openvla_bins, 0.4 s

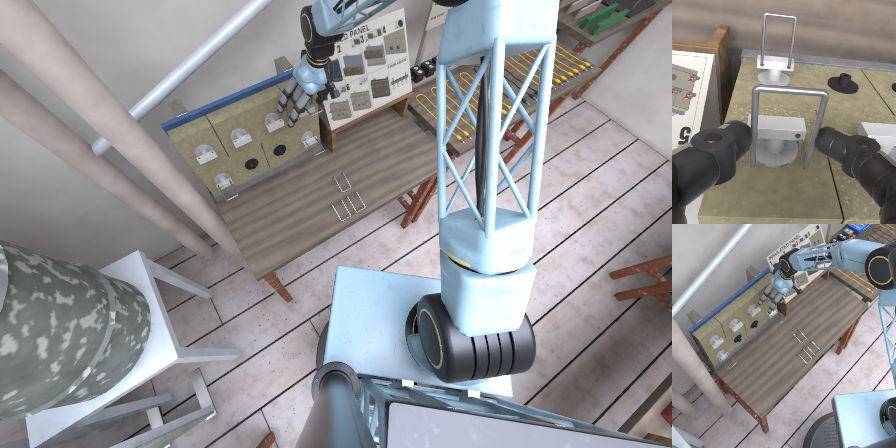R -83 -398 920, -18 26 95, -80 52 -30, 44, tips 0 -35 176, 30 95 176, 0 32 178, -30 96 176. Base. Camera 1016, 0 -42 -91

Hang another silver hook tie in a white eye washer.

127 127 131 123 129 128 49 128 128 128 128 128 128 128 128 128 128 128 128 128 128 128
